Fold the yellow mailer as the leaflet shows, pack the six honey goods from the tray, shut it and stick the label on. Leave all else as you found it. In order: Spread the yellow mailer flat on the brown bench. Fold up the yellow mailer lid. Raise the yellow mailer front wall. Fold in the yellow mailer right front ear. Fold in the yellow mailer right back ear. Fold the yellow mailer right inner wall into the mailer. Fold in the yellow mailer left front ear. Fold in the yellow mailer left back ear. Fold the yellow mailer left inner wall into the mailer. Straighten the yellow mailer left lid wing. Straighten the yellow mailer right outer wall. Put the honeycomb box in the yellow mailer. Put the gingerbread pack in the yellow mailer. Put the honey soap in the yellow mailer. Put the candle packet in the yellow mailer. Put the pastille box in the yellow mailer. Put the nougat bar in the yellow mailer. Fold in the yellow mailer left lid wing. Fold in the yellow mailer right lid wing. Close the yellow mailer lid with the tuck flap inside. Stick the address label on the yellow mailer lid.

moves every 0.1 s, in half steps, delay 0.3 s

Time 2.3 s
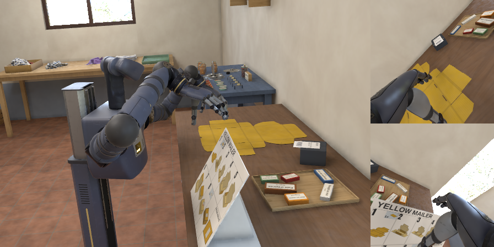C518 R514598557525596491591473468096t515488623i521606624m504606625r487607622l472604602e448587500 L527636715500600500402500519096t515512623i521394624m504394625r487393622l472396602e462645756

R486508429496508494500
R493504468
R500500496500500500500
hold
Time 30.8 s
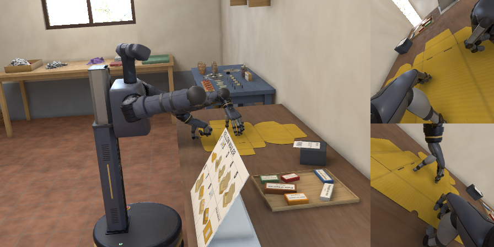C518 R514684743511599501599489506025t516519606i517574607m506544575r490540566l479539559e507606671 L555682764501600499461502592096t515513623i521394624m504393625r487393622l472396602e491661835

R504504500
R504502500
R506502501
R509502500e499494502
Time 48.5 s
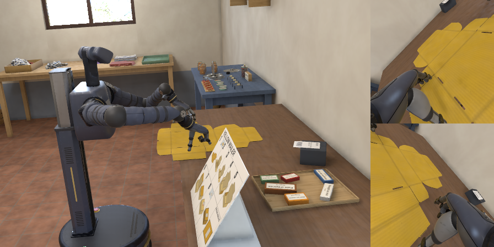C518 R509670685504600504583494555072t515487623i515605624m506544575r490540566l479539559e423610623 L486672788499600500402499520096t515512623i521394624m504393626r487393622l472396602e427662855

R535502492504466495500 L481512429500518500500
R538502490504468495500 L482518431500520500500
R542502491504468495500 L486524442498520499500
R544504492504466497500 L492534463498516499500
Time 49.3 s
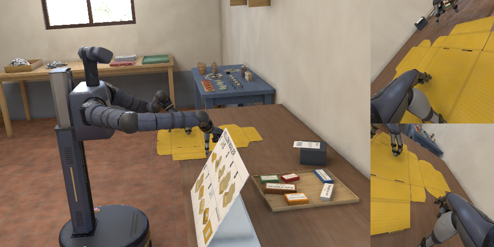C518 R525671681506599512547487587072t515487623i515605624m506544575r490540566l479539559e438620634 L480680764499600501410499544096t515512623i521394624m504393626r487393622l472396602e432667842

R498500499500500500500 Lm500500499
hold
Rt500501500i500501500 L500500500
Rt517511503i502507497m500500505r500500501
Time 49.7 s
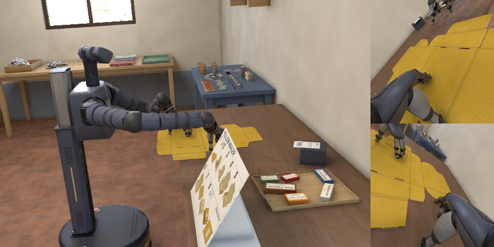C518 R527671681506599513544486589072t515487623i515605624m506544575r490540566l479539559e440620635 L480681764499600500411499545096t515512623i521394624m504393625r487393622l472396602e432668843

Rt546536498i505520490m499511532r500498514l500498505
Rt559566481i508530482m497554550r496524546l496506528 L500500500
Rt540586461i509532476m498598528r492575548l488540544
Rt499582454i507523480m500597494r492604513l476574526
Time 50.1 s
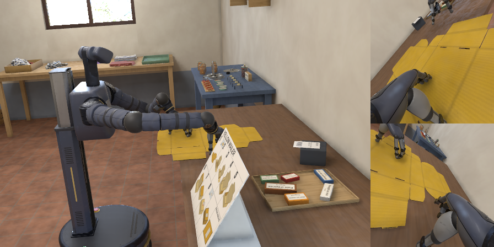C518 R527671681506599512544486589064t535498625i517610622m506544584r490539570l479539560e440620635 L480681764499600500411499545096t515512623i521394624m504394625r487393622l472396602e432668843

Rt481553469i504510489l481573500
Rt481525485i502504495m501517488l495544485
Rt492508495i501502497m500505495r500509492l502513491
R502500501t494504498r500503497l502507493
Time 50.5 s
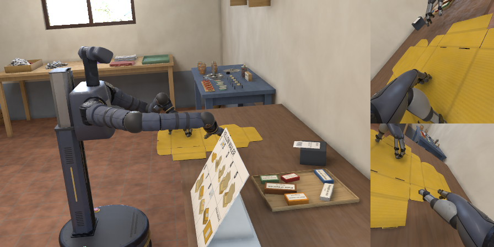C518 R527671681506599512544486589035t567595580i526642599m504648607r482635606l458605599e440620635 L480681764499600500411499545096t515512623i521394624m504394625r487393622l472396602e432668843

R512506497i500501499 L498500499500500496500
R524512496 L498500499501500494500
R530516497t501500500 L498502499500500496500
R531516495t501500500 L500502500500500496500
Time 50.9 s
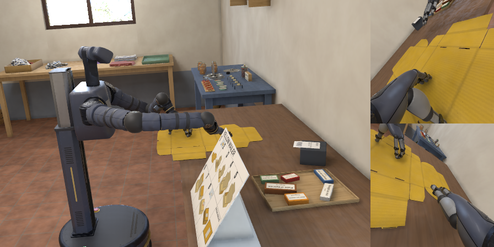C518 R528671681506599512544486589030t557603574i527644597m505653602r482644597l460621586e441620636 L480681764500600500410500545096t515512623i521394624m504394625r487393622l472396602e431668843

R527518495t499500500 L497502501501500494500
R525518494 L496500500500500491500
R524518496 L496500500500500491500
R523520498 L497502501502500492500
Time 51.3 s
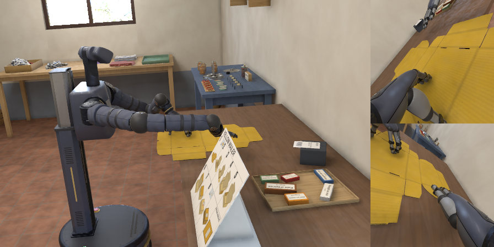C518 R535676680506599513544486589029t556604574i527643597m504653602r482644597l460623585e446623643 L480681764505600501411505545096t515512623i521394624m504394625r487393622l472396602e431669843

R521522497 L498502499501500489500
R520522496 L498502499501500489500
R519522498 L497502501500500491500
R518524500 L497502501500500491500t501499500e493500510
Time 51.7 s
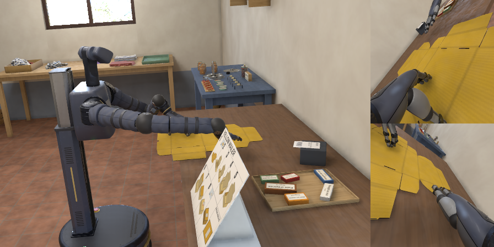C518 R539680679506599513544486589029t556604574i527643597m504653602r482644597l460623585e451627650 L479681764512599501411510545096t515513623i521394624m504394625r487393622l472396602e429669844

R516526503 L497504501500500491500e494500508
R515526505 Le493502505
R510524507 L498504499500500496500
R504514506 L498504499500500496500
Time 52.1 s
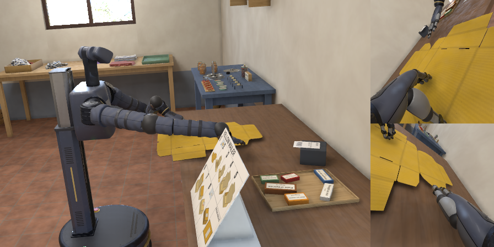C518 R543685679506599513544486589029t556604574i527643597m504653602r482644597l460623585e456631660 L479681764518598502412516545096t515513622i521394624m504394625r487393622l472396602e428669845

L498504499500500496500t501498501
hold
hold
Lt502497500
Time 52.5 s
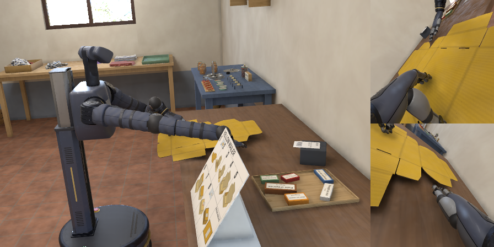C518 R544688680506599513544486589029t556604574i527643597m504653602r482644597l460623585e458633668 L479681764520598502412517545096t514513622i521394624m504394625r487393622l472396602e428670846

hold
L500502500
Lt502496501
Lt502496501
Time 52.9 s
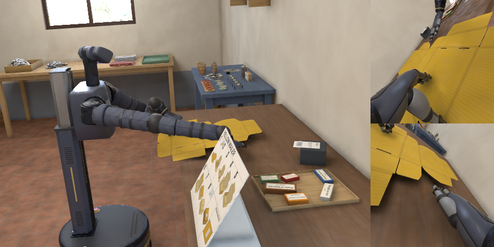C518 R544688680506599512544486589029t556604574i527643597m504653602r482644597l460623585e458633668 L479681764521598502412518545096t515513622i521394624m504394625r487393622l472396602e427670846

hold
hold
hold
hold
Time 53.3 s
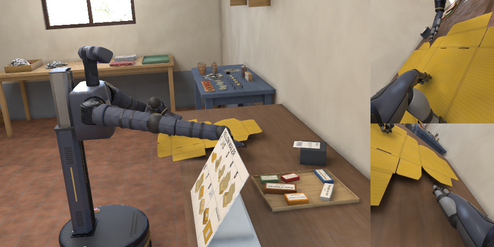C518 R544688680506599512544486589029t556604574i527643597m504653602r482644597l460623585e459633669 L479681764521598502412518545096t515511622i521394624m504394625r487393622l472396602e427670846

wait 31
Lt501497501
hold
hold
hold
hold
hold
hold
hold
hold
hold
hold
hold
hold
hold
hold
hold
R498508504500502500500
R491514509500504500500 L500502500499500497500
R488514516500506500500
R490508526 L500502500500500496500
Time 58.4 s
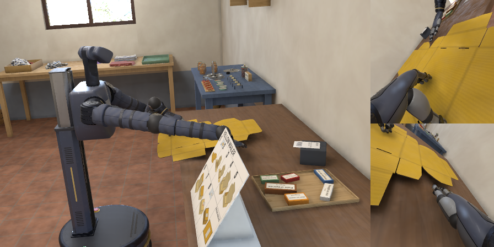C518 R544688680506599512544486589029t556604574i527643597m504653602r482644597l460623585e458633666 L479681764521598502412518545096t516510623i521394624m504394625r487393622l472396602e427670846

R495504538 L502504501
R499500544500502500500
R501500543 Lt500497500
R500500540
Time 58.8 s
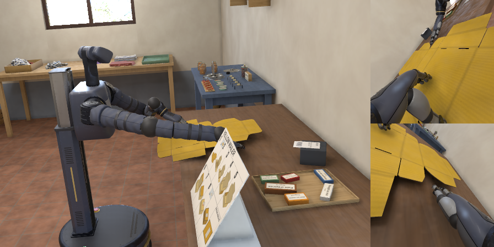C518 R542691686506599512546486588029t556604574i527643597m504653602r482644597l460623585e453633656 L479681764523597502413519545096t516510623i521394624m504394625r487393622l472396602e427670846

R499500535 Lt500497501
R499498526
R500496513 L502502501500500504500
R499496506 L504502500498500513500
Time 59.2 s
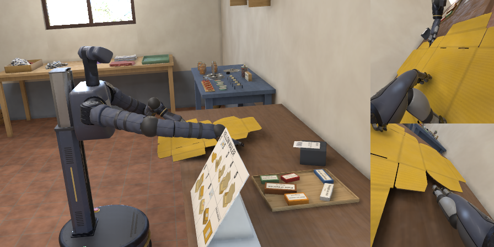C518 R542690694506599512547487587029t556604574i527643597m504653602r482644597l460623585e454632656 L479681764523597502413519545096t516509623i521394624m504394625r487393622l472396602e427670846

L506500501497500514500m500500501
R500496500 L504500500499500515500
L504502500499500515500t500499500m500500501
R500494500m500501499 L504502500498500517500t499502500
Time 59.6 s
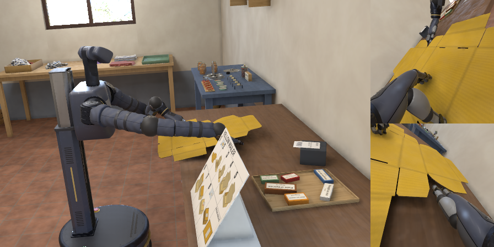C518 R542690696506599512547487587029t556604574i527643597m504653602r482644597l460623585e454632656 L479681764516599501412514545096t516508624i521394624m504394625r487393622l472396602e428669845

R500494500 L504500500498500521500t499504499
R500494500 L504502500498500521500t499504499
R500494500 L503506499499500520500m501501500
R500494500i501502498 L500506500499500515500t500502500m502501500
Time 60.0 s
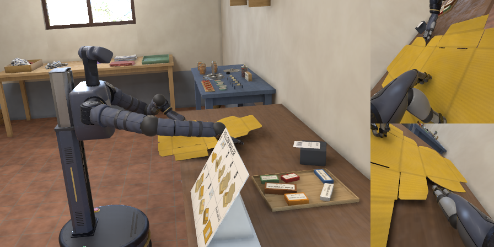C518 R542689696506599512547487587029t556604574i526643598m504653602r482644597l460623585e454631656 L480681764503600500410503544096t515509624i521394624m503393625r487393622l472396602e431668843

R501494503i501502497 L498506499
L498508499502502505500
Lm502502501
Ri501503496 Lm503502502
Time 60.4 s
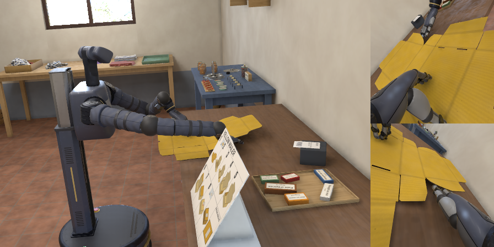C518 R542688696506599511547487587029t556604574i527642599m504654602r482644597l460623585e454631655 L480680764495600499410496544096t515513623i521394624m503392624r487393622l472396602e432667842

R502500501503498499500 Lm503503502
R507506503509496495500 L496510498
R512512508514494494500
R510504512515492492500 L496512498
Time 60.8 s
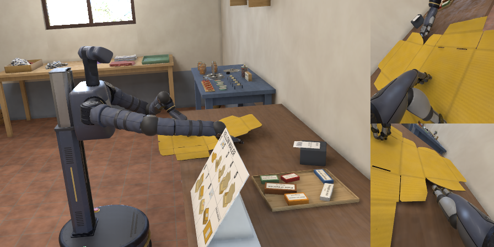C518 R542688696506599512547486587029t556604574i527642598m504654602r482644597l460623585e454631656 L480680764495600500410496544096t515513623i521394624m503393625r487393622l472396602e433667842

R506488514515492492500 L496512498
R502480514515494496500 Lm503503501
R498478517516496503500i500502497
R493480514515498505500 Lm504504501
